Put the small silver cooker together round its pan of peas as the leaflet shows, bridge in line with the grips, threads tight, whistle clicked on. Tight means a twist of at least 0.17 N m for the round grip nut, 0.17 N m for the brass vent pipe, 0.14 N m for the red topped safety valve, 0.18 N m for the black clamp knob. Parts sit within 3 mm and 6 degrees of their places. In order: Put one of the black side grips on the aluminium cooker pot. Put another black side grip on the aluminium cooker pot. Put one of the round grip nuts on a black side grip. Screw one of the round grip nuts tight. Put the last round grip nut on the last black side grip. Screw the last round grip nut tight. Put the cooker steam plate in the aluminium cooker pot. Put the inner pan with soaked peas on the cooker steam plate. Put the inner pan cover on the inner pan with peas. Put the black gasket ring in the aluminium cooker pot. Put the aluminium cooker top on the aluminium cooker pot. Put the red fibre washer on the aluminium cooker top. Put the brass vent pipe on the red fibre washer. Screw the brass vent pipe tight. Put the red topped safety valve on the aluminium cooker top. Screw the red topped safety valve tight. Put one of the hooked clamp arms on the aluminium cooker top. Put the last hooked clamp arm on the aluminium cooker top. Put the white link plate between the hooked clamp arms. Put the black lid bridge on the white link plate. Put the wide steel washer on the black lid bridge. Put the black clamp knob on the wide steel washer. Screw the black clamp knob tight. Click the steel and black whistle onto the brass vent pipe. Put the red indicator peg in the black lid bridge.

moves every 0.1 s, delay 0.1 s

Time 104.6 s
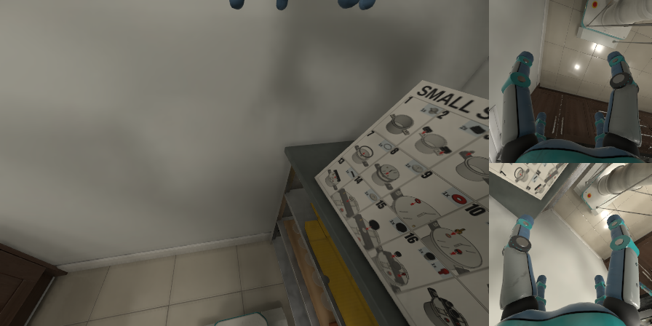C542 R516496311501600501402501483126t500427623i572500623m500572623r428500623e588452309 L418529268499600502594501466126t500573623i573500623m500427623r427500623e364441236 E490542

hold
R498496494
hold
L500498500
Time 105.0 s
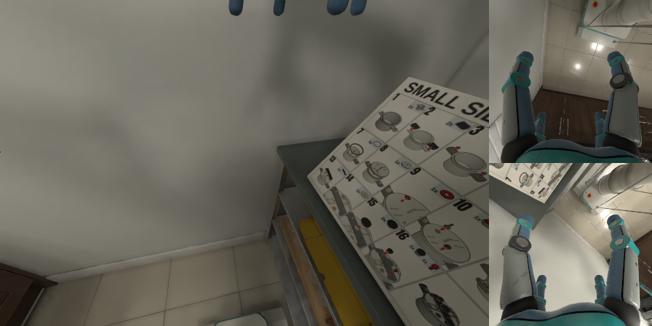C543 R512496314501600500402501483126t500427623i572500623m500572623r428500623e584451308 L414528270499600500594501466126t500573623i573500623m500427623r427500623e361440236 E490542

hold
hold
hold
hold
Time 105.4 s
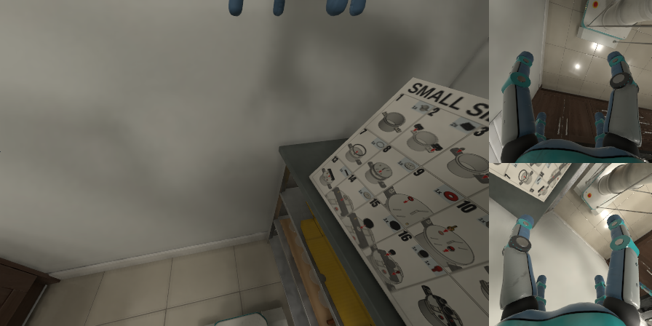C543 R516496313501600499402501483126t500427623i572500623m500572623r428500623e589451306 L419528269499600500594501466126t500573623i573500623m500427623r427500623e366439233 E490542

B500500500 E497500
R500500502 E480498
E450496
E416493
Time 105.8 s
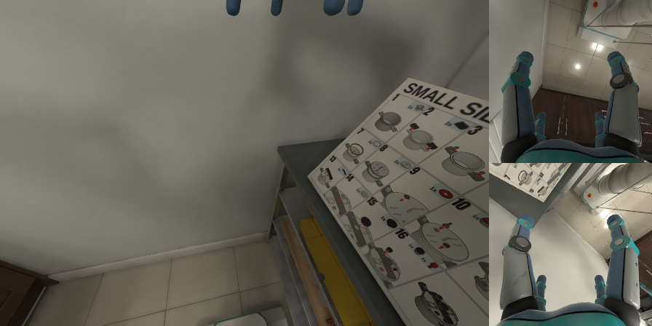C542 R516496314501600499402501482126t500427623i572500623m500572623r428500623e588451307 L418528269499600500594501467126t500573623i573500623m500427623r427500623e366440233 E489542

E388491
E372490
E372490
E388491
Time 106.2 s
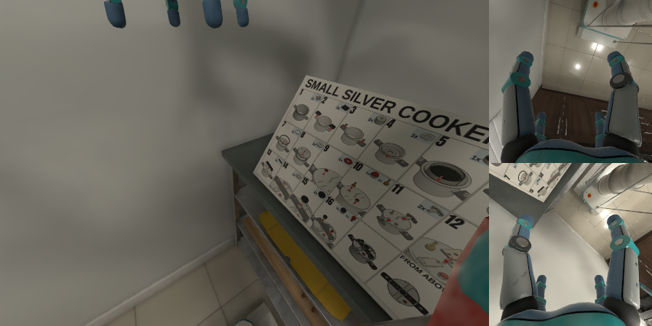C540 R485498314501600500415501447126t500427623i572500623m500572623r428500623e554453334 L410529237499600500600501504126t500573623i573500623m500427623r427500623e374441185 E465540

E418493
R501498499
hold
hold
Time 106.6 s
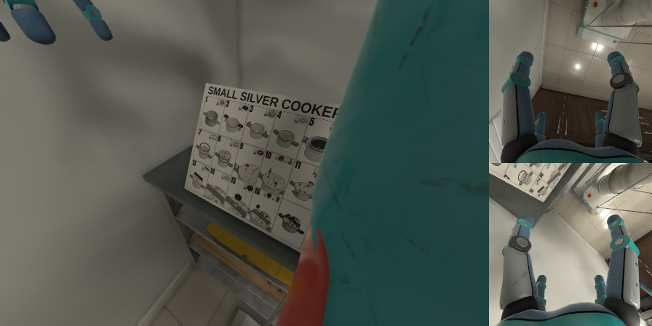C538 R448499297501600500446501416126t500427623i572500623m500572623r428500623e501454345 L414531195500600499588501547126t500573623i573500623m500427623r427500623e404443133 E441538

hold
hold
hold
hold
